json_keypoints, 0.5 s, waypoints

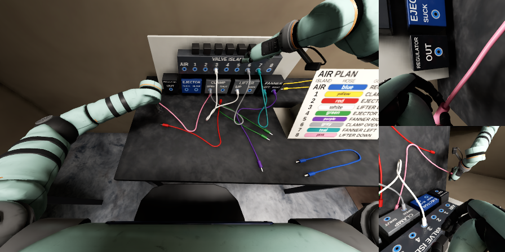R 535 -216 301, 74 -18 -65, 1 97 -25, 12, tips 14 22 90, 14 57 91, 5 36 62. L 581 199 83, 24 62 -75, -92 39 3, 2, tips 14 -28 89, 17 -48 91, 6 -37 53. Base. Head 0 52. Camera 115 -1 539, 54 0 -84, 0 -100 0
{"right": {"points": [445.6, -194.8, 378.6, 534.5, -231.4, 305.1, 534.8, -200.5, 297.0], "thumb": [13.8, 22.1, 90.4], "index": [14.3, 56.7, 91.2], "middle": [5.0, 36.4, 62.3]}, "left": {"points": [552.8, 124.8, 173.6, 571.2, 203.1, 83.8, 591.6, 194.3, 83.1], "thumb": [13.5, -27.9, 89.2], "index": [16.6, -47.9, 91.2], "middle": [5.6, -37.5, 52.8]}, "base": [0.0, 0.0, 0.000], "head": [0.001, 0.908]}

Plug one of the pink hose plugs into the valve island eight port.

{"right": {"points": [445.4, -194.6, 378.8, 534.4, -231.6, 305.4, 534.7, -200.0, 297.1], "thumb": [13.9, 21.6, 90.4], "index": [14.0, 56.9, 90.9], "middle": [5.0, 36.5, 62.5]}, "left": {"points": [553.4, 179.9, 193.3, 561.7, 269.7, 113.5, 580.9, 264.4, 112.0], "thumb": [16.8, -37.7, 84.9], "index": [17.6, -38.4, 85.7], "middle": [5.6, -37.5, 52.7]}}
